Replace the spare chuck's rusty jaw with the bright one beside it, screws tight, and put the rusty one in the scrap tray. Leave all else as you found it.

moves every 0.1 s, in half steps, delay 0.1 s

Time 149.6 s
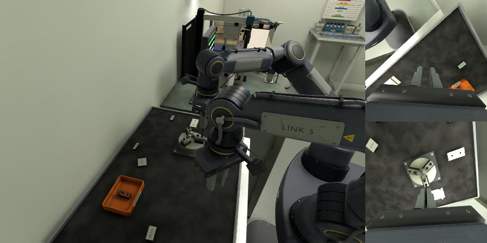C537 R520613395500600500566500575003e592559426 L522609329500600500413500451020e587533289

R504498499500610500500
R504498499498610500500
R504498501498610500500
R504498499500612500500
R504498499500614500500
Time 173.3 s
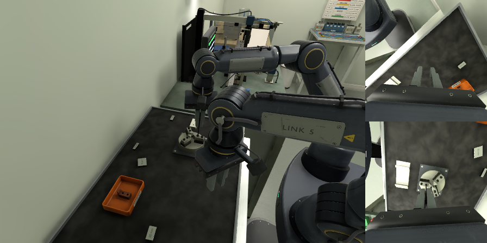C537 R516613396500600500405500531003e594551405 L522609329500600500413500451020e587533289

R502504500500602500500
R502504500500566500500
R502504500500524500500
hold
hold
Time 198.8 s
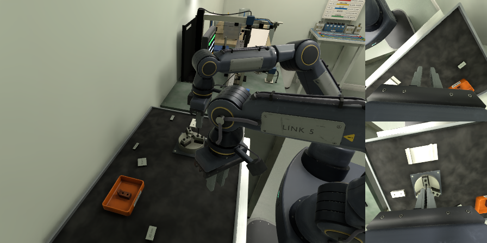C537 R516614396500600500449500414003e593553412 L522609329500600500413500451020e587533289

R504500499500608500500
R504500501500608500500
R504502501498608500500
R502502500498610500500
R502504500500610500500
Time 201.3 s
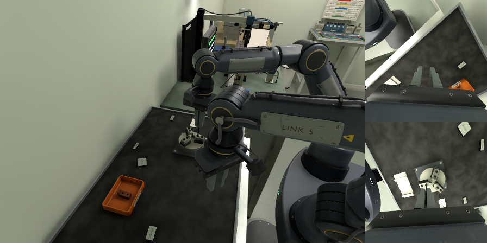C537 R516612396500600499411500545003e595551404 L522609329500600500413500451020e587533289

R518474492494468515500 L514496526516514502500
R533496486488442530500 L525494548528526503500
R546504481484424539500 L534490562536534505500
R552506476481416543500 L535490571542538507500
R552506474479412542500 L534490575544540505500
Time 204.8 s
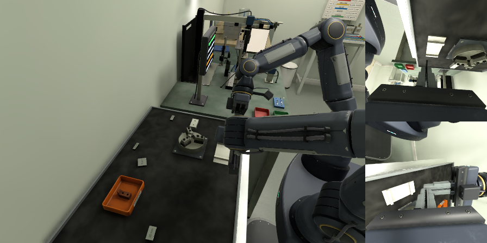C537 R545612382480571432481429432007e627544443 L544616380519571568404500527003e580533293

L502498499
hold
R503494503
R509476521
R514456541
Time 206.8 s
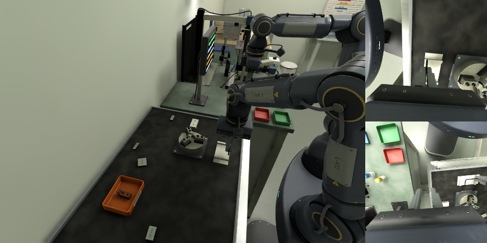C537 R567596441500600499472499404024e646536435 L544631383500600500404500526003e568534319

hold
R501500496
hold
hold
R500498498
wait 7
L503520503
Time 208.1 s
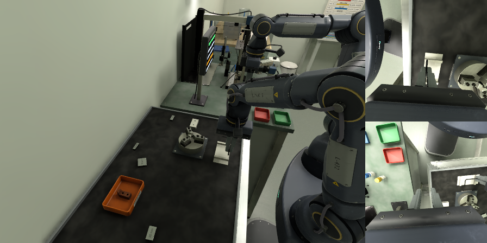C537 R567596441500600499472499404024e645536435 L544631383500600500404500526003e568534319

L505536505
L503536503
L502522500
L502514499
L500510498
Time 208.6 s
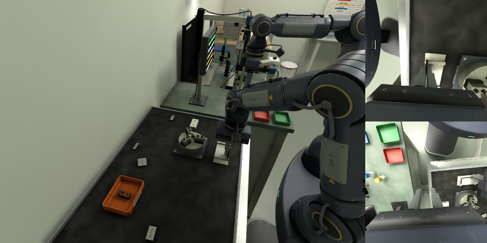C537 R567596441500600499472499404024e645536435 L544638384500600500404500526003e566535323

hold
hold
hold
L500500498
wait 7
L500498498500500500522
hold
hold
hold
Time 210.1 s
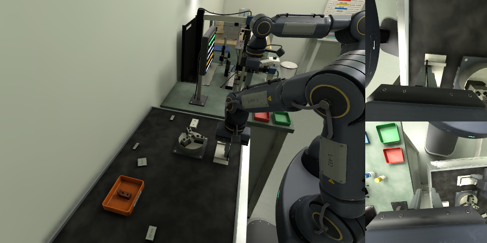C537 R567596441500600499472499404024e645536435 L544639384500600500404500526003e566535323

hold
L502500499
L502494499
L501476496
L500456492
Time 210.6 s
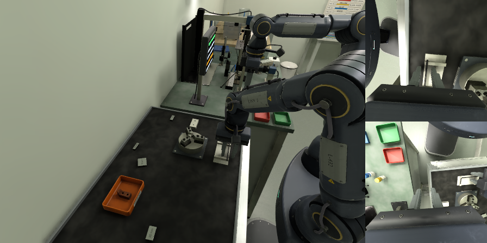C537 R567596441500600499472499404024e645536435 L544637384500600500404500526025e566535322

L498442483
L494434476
L491426469
L491422463
L490420458
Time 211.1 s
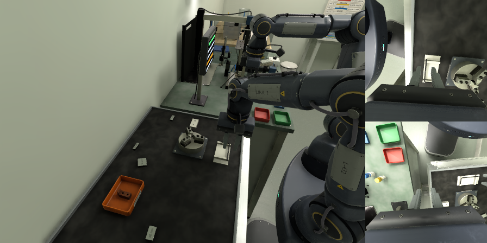C537 R567596441500600499472499404024e645536435 L543621378500600500404500526025e572533310

L490426460
L494454476
hold
hold
hold
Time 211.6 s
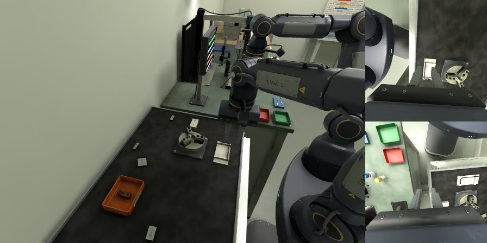C537 R567596441500600499472499404024e645536435 L541609372500600500404500526025e575532304

L502498499
hold
hold
hold
hold
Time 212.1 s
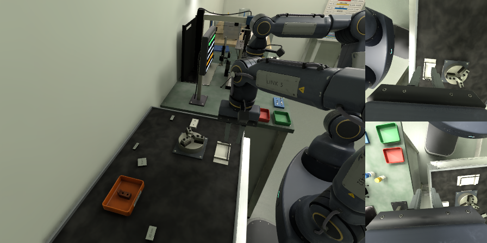C537 R567596441500600499472499404024e645536435 L541609372500600500404500526025e575532304

hold
hold
hold
hold
hold
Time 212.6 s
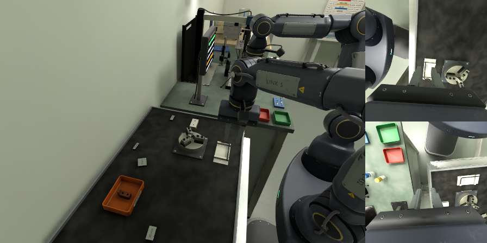C537 R567596441500600499472499404024e645536435 L541609372500600500404500526025e575532304

done
